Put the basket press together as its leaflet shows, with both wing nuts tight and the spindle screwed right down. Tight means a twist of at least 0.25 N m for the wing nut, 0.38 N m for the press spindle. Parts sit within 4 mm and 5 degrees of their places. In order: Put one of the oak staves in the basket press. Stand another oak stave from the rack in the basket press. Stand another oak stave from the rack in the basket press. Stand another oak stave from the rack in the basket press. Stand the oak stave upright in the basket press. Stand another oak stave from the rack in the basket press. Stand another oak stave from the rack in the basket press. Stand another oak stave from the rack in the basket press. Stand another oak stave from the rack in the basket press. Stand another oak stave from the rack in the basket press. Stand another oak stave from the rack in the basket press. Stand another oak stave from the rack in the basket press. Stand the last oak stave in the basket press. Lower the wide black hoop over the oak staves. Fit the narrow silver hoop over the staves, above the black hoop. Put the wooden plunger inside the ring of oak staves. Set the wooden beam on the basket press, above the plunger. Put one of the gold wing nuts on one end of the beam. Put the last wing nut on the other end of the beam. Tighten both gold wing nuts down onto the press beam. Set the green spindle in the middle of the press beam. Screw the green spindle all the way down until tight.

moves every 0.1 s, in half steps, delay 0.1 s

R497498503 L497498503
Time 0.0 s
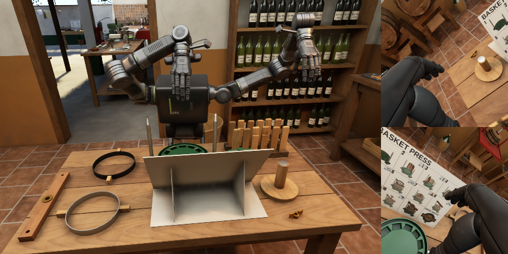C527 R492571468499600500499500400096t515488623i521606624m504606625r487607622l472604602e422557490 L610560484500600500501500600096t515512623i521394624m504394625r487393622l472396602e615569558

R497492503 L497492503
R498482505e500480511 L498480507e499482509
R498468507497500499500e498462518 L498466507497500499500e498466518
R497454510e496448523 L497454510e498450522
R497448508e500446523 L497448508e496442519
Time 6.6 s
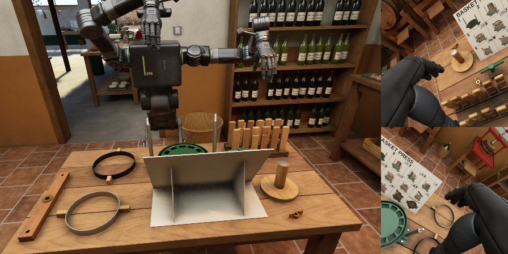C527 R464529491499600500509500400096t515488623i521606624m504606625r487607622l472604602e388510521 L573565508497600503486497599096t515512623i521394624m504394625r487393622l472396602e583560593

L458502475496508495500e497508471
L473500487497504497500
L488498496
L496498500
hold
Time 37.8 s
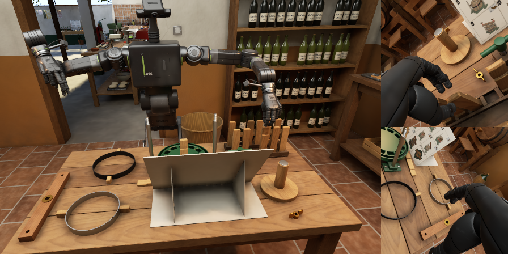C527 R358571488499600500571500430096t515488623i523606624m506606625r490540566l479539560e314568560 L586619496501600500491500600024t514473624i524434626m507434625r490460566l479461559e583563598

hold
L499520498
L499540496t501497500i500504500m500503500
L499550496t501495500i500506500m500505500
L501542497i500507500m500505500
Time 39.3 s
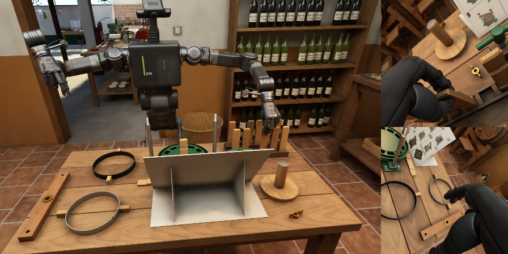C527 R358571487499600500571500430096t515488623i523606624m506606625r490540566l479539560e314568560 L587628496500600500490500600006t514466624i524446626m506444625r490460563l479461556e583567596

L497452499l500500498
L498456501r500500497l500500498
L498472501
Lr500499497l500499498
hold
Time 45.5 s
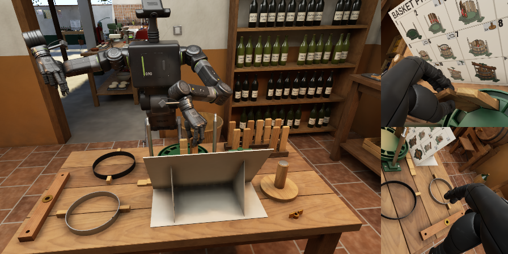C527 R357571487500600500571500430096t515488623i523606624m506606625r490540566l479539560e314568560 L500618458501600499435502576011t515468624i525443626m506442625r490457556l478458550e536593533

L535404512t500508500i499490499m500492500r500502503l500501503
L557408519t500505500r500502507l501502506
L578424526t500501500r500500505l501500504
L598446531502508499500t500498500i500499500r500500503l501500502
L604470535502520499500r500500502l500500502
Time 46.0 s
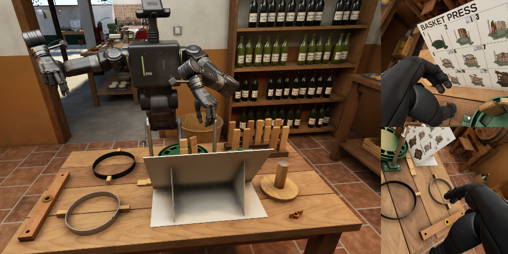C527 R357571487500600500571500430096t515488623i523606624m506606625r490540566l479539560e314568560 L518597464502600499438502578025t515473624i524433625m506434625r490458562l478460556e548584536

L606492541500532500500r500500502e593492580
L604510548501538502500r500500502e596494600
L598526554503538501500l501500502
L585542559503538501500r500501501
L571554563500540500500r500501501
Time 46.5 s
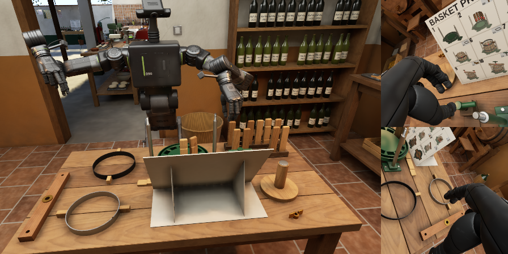C527 R358571487500600500571500430096t515488623i523606624m506606625r490540566l479539560e314568560 L541602475501600500463501593024t515473624i524434626m506434625r490459565l479460559e570583561

L559562565500540500500l500501501
L545564562500534500500
L530560555501526502500r500500501
L516544537501518502500
L506522517
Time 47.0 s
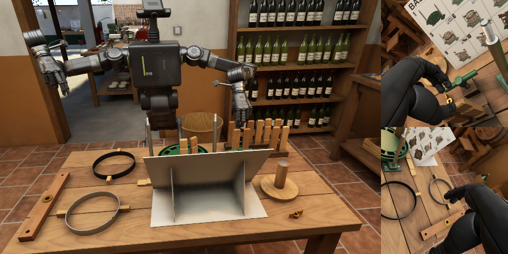C527 R358571488500600500571500430096t515488623i523606624m506606625r490540566l479539560e314568560 L551617490501600500490500600024t515473624i524434626m506434625r490460566l478461560e580577586

hold
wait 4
L500500500
hold
hold
L499522498502502499500
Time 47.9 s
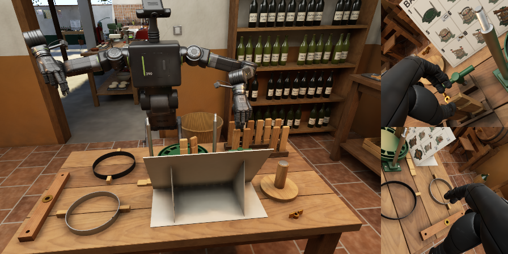C527 R358571488499600500571500430096t515488623i523606624m506606625r490540566l479539560e314568560 L551618490500600500491500600024t515473624i524434626m506434625r490460566l478461560e580577587

L497544497t500497500i500503500m500503500
L497554499t500495500i500505500m500505500
L498550501t500495500i500506500m500505500
L500532500t500496500i500506500m500505500
Lt500496500i500506500m500505500
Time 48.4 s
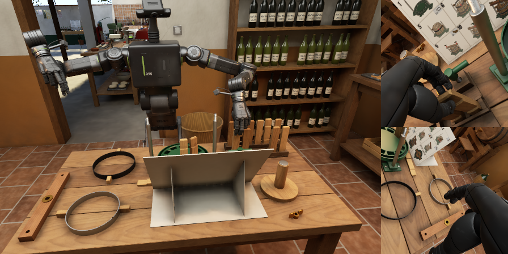C527 R358571487499600500571500430096t515488623i523606624m506606625r490540566l479539560e314568560 L550629490501600501492499600014t515468624i524439626m506439626r490460566l478461560e579581586

L502500499t500496500i500506500m500505500
Lt499500500m500506500
Lt500494498i499503498m500503498r500500499
L500500500t501483494i498507497m500506496r500500497l501499498
Lt503473489i498510495m499509494
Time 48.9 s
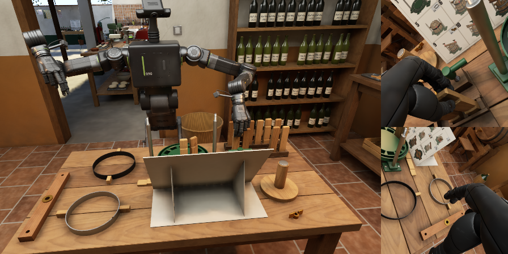C527 R358571488499600500571500430096t515488623i523606624m506606625r490540566l479539560e314568560 L551630490501600501492499600009t515467625i524444625m506444626r490460566l478461560e579581586

L500496500t503474489i498512495m499511494r500500497l501499497
L501480502r500500497
L503462501t503475490l501500498
L503454501r500500497l500500498
L500458500l500500498
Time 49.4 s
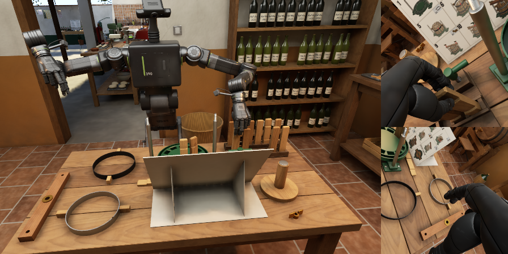C527 R358571488499600500571500430096t515488623i523606624m506606625r490540566l479539560e314568560 L551625490501600500492500600007t515465624i525444625m506443625r490460561l479460556e580579586

L500474500
L500488500r500499497l500499498
hold
hold
L493480494500514500500r500499498l500499498
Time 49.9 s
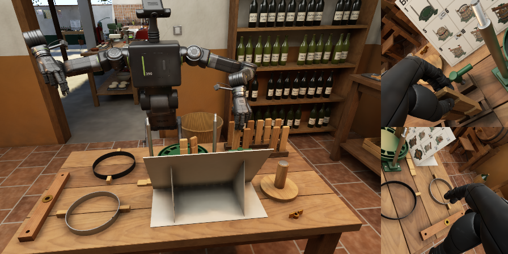C527 R358571488499600500571500430096t515488623i523606624m506606625r490540566l479539560e314568560 L551621490501600501492499600007t515465624i525444625m506443625r490459558l478459553e580578586

L486464486500530500500
L482456481498538501500
L482460481498540501500
L481460479500540500500
L483460479500540500500
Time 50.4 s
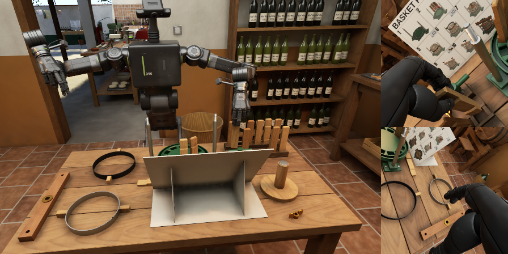C527 R358571488499600500571500430096t515488623i523606624m506606625r490540566l479539560e314568560 L547612486501600500519500598007t515465624i525444625m506443625r490458556l478458551e579579580

L482460477500540500500
L482462477498540501500
L481464473498540501500
L481466473500538500500
L478468470500538500500
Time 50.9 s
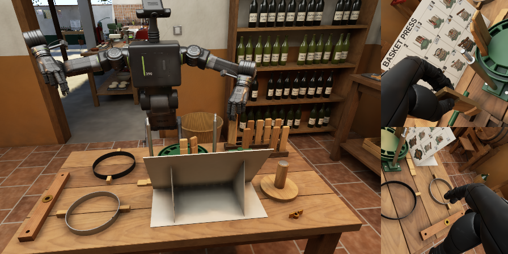C527 R358571487499600500571500430096t515488623i523606624m506606625r490540566l479539560e314568560 L543603479500600499553501585007t515465624i525444625m506443625r490458556l478458551e574580568

L478470470500540500500
L473476470500540500500
L468482472500540500500
L461488476498540501500
L459492484498540501500
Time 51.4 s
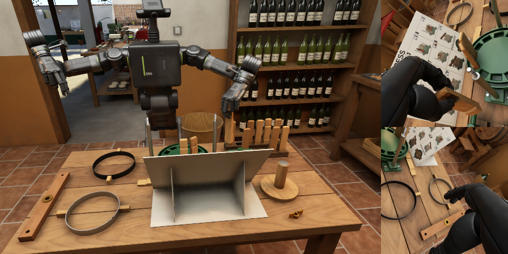C527 R358571487499600500571500430096t515488623i523606624m506606625r490540566l479539560e314568560 L534597471500600499581501558007t515465624i525444625m506443625r490458556l478458551e566579552

L455494489500540500500
L454496492500538500500
L453500495500538500500
L454504496500540500500
L452506499501540502500i496513495r500499500
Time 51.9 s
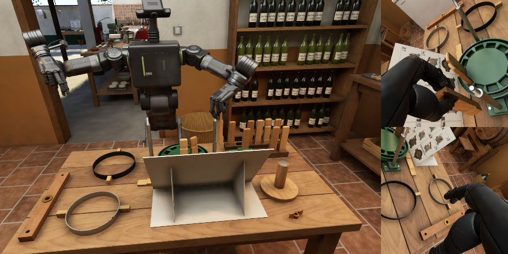C527 R358571487499600500571500430096t515488623i523606624m506606625r490540566l479539560e314568560 L523597468499600499596501530007t515465624i525444625m506443625r490458556l478458551e557578541

L452508499501538502500
L455512500500538500500
L458516501498540501500
L464522501498540501500
L468528501500540500500
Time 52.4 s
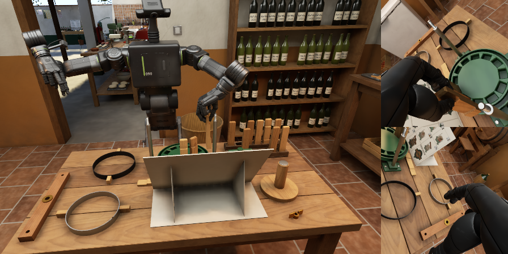C527 R357571487499600500571500430096t515488623i523606624m506606625r490540566l479539560e314568560 L511601468498600499600502494007t515465624i523443626m506444625r490457556l478458551e547578533

L475534503500540500500
L480540503501538502500
L486546503501534502500
L488546502500528500500
L494530502
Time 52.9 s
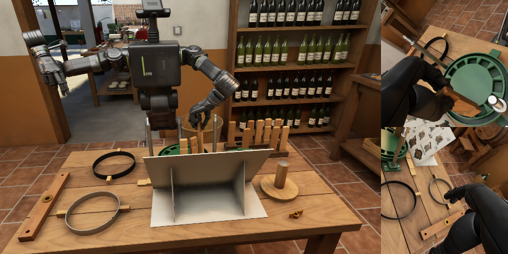C527 R357571487500600500571500430096t515488623i523606624m506606625r490540566l479539560e314568560 L505611468497600501592503462007t515465624i523443626m506444625r490457556l478458551e538579528

hold
L503498503500500500500
hold
hold
hold
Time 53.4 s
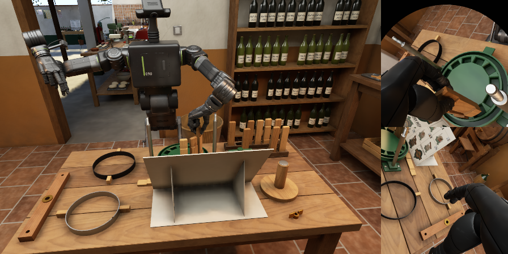C527 R357571487499600500571500430096t515488623i523606624m506606625r490540566l479539560e314567560 L505614468498600501591502458007t515465624i523443626m506444625r490457556l478458551e537579528

L503496501505504502500
L503496503510506505500
L501496504508506503500
hold
hold
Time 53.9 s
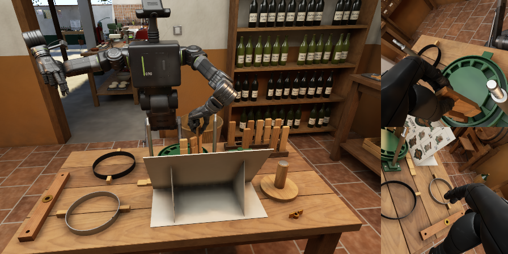C527 R357571487500600500571500430096t515488623i523606624m506606625r490540566l479539560e314568560 L505614468496600506589506455007t515465624i523443626m506444625r490457556l478458551e534577526

hold
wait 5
L503496503
hold
hold
Lt502476490
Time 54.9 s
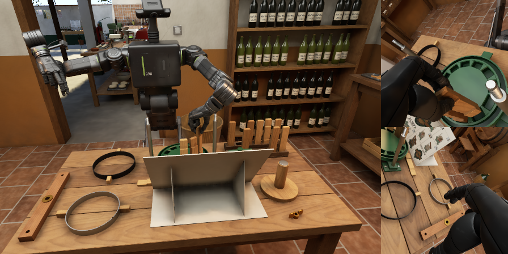C527 R357571487500600500571500430096t515488623i523606624m506606625r490540566l479539560e314568560 L505614468496600506589506455007t515465624i523443626m506444625r490457556l478458551e534577526

hold
L501502504
L503510503503500501500
L506518504
L505520502
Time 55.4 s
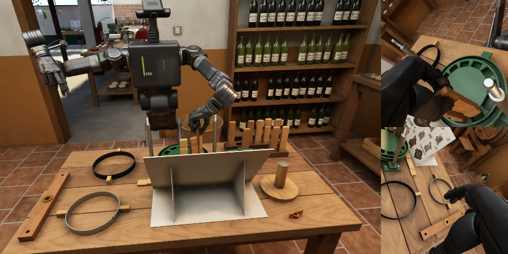C527 R357571487500600500571500430096t515488623i523606624m506606625r490540566l479539560e314568560 L505616469495600507589507455007t515465624i523443626m506444625r490457556l478458551e534578526

L503524503
L503528501
L503530501
L503526501
hold
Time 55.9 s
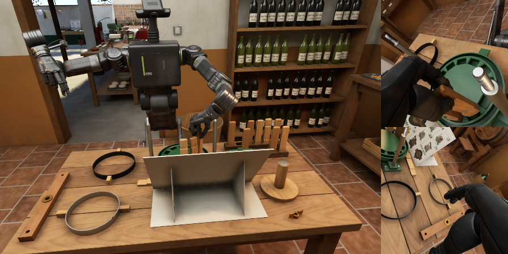C527 R357571488500600500571500430096t515488623i523606624m506606625r490540566l479539560e314568560 L506620469495600506589507455005t516464623i523443626m506444625r490457556l478458551e533579526

hold
L501502502e504496500
L501490502
L501478502
L501468502
L501462504
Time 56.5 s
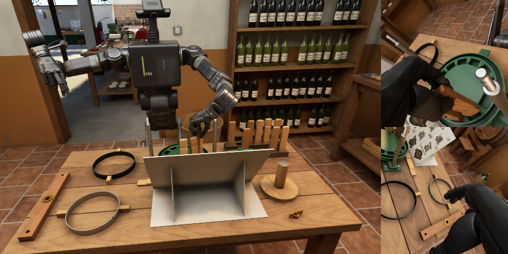C527 R358571487500600500571500430096t515488623i523606624m506606625r490540566l479539560e314568560 L506617468495600507589507455006t515464624i523443626m506443625r490457556l478458551e534577526

L504464505
L503476503
Le504490500
hold
L503498503
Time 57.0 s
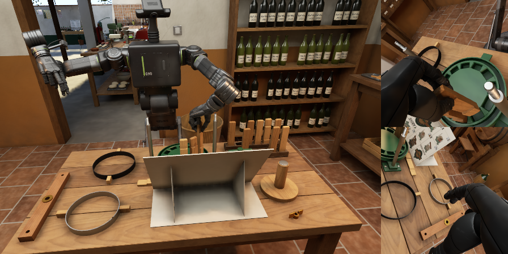C527 R357571487500600500571500430096t515488623i523606624m506606625r490540566l479539560e314568560 L506612469495600507589507455006t515464624i523443626m506443625r490457556l478458551e535575525

hold
hold
hold
L498504501
L496510500
L493514498
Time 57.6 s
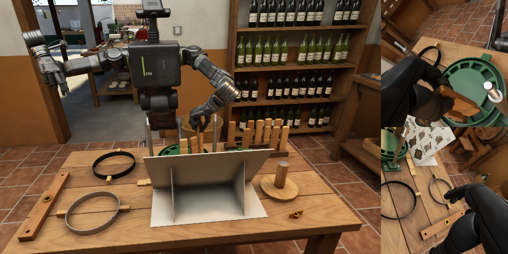C527 R357571487500600500571500430096t515488623i523606624m506606625r490540566l479539560e314568560 L506613469495600507589507455006t515464624i523443626m506443625r490457556l478458551e535575525

L496514500
L498516501
L503516501
L505512502
L506504504
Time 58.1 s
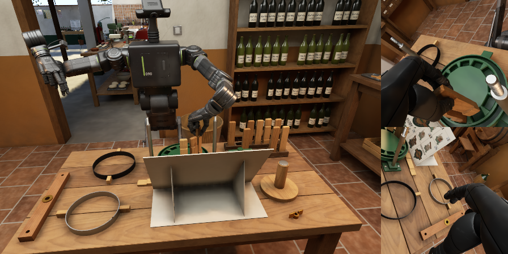C527 R357571487500600500571500430096t515488623i523606624m506606625r490540566l479539560e314568560 L505617468495600507589507455006t515464624i523443626m506443625r490457556l478458551e534577525

L502498506
L498496507
L497498503
L498500501
L497500499
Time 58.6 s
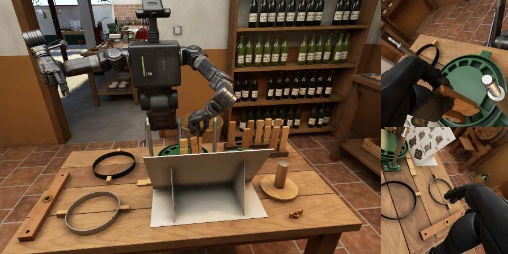C527 R357571487500600500571500430096t515488623i523606624m506606625r490540566l479539560e314568560 L505617468495600507589507455006t515464624i523443626m506443625r490457556l478458551e534577526

L499500498
L503498497
L506498498
L507498502
L508500505
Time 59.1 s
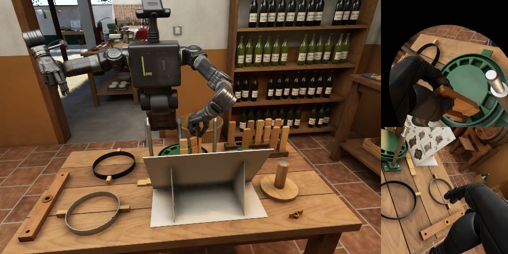C527 R357571487500600500571500430096t515488623i523606624m506606625r490540566l479539560e314568560 L505618467495600507589507455006t515464624i523443626m506443625r490457556l478458551e533577525

L505498507
L500498504
L497504503
L499512503
L501516504
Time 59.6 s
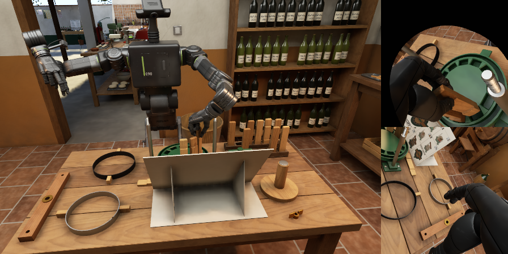C527 R357571487500600500571500430096t515488623i523606624m506606625r490540566l479539560e314568560 L505619468495600507589507455006t515464624i523443626m506443625r490457556l478458551e533578525

L503514503
L503514503
hold
hold
L503502501
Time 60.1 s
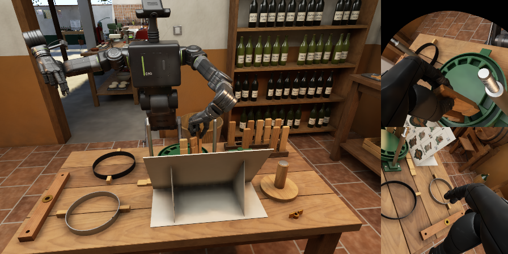C527 R357571488500600500571500430096t515488623i523606624m506606625r490540566l479539560e314568560 L505620468495600506589507455006t516464624i523443626m506443625r490457556l478458551e533578525

L503490501
L501480502
L501470502
L501478504
L501488504
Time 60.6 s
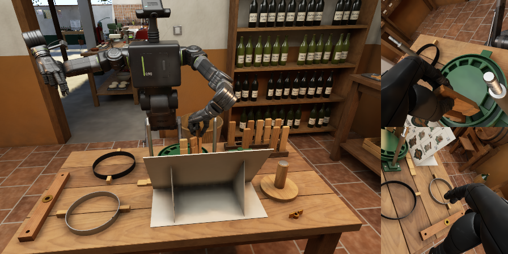C527 R357571487500600500571500430096t515488623i523606624m506606625r490540566l479539560e314568560 L505616468495600507589507455006t515464624i523443626m506443625r490457556l478458551e534577525

hold
hold
hold
Le504492500
Le511482500
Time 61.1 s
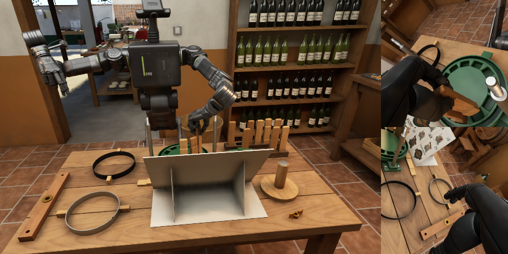C527 R357571487500600500571500430096t515488623i523606624m506606625r490540566l479539560e314568560 L505615468495600507589507455006t515464624i523443626m506443625r490457556l478458551e534576525

Lt503476491m500512494e513474499
Le511472500
Le511472500
Le508472499
Le507468497
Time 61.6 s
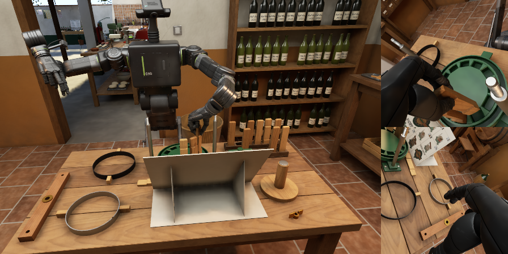C527 R357571487500600500571500430096t515488623i523606624m506606625r490540566l479539560e314568560 L505616468496600507589507455006t516464624i523443626m507443625r490457556l478458551e537569525

Le506470498
Le504472499
Le501472497
Le499470496
Le497470497
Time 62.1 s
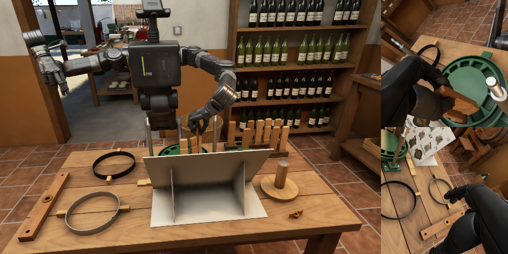C527 R357571487500600500571500430096t515488623i523606624m506606625r490540566l479539560e314568560 L505616468496600507589507455006t516464624i523443626m507443625r490457556l478458551e538562525

Le494470496
Le492474495
hold
hold
hold
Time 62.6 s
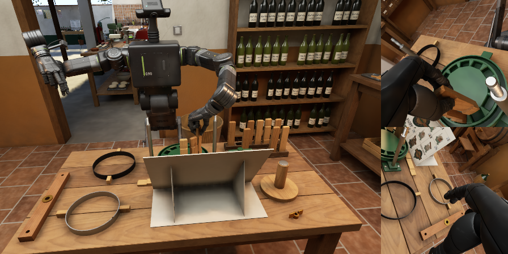C527 R357571487500600500571500430096t515488623i523606624m506606625r490540566l479539560e314567560 L505615468495600507589507455006t516465624i523443626m507443625r490457556l478458551e537557524

hold
L509502501496500495500
L513504499493500492500
L511502500
hold
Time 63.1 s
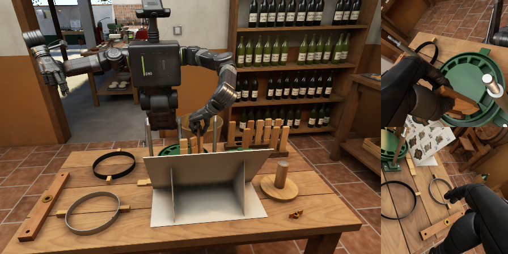C527 R357571487500600500571500430096t515488623i523606624m506606625r490540566l479539560e314567560 L506616468499600504589503455007t516465624i523443626m507443625r490457556l478458551e539556525

hold
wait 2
L500506500497500499500
L501514497
L502522499
L501524504
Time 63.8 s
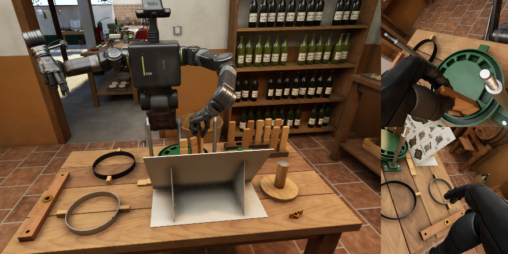C527 R357571487500600500571500430096t515488623i523606624m506606625r490540566l479539560e314567560 L506619467499600503589502455007t516465624i523443626m507443625r490457556l478458551e538557525

L501526504
L503526503
L503518501
hold
hold
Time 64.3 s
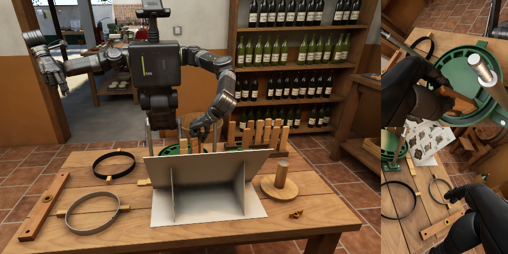C527 R357571487500600500571500430096t515488623i523606624m506606625r490540566l479539560e314567560 L506624467499600503589502455006t516464624i523443626m507443625r490457556l478458551e537560525

hold
Rm500499500
Ri498500500m499485500 Lt503476490i499513495
Ri495500500m499453485
Ri493500500m499445465
Ri494500500m501460454
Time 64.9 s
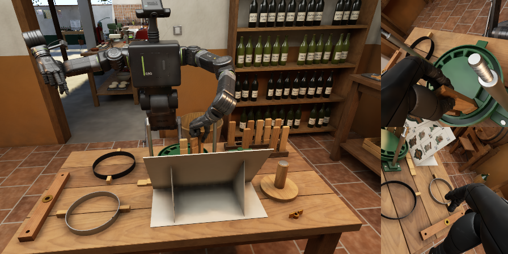C527 R357571487500600500571500430080t515488623i518606624m505560610r490540566l479539560e314567560 L506624467499600503589502455006t517465624i525443626m507443625r490457556l478458551e537560525

Ri498500500m501483466
Ri499500500
Rm500499494
hold
R514508497t500505501i499495501m500500499 Lt501487496i498506498m499506497
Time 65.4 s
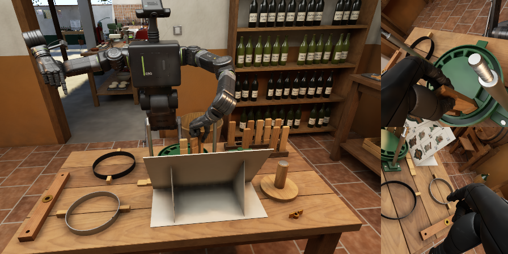C527 R357571487500600500571500430072t515488623i516605624m506544574r490540566l479539560e314567560 L506624467499600503589502455006t517465624i525443626m507443625r490457556l478458551e537560525

R535526486t500511501i499489501 Lt499500500i500501500m500501500
R558546478502502499500t500511501i500489501 L501500502t500501500i500499500m500499500
R573560467504508494500t500513500i500488500 Lt500501500i500499500m500498500
R579566465507516491500t500512500i500487500 L503482501500492500500t500499500m500500499
R581570465510522488500t500513500i500487500 L504452505500480500500t500500499m500500499
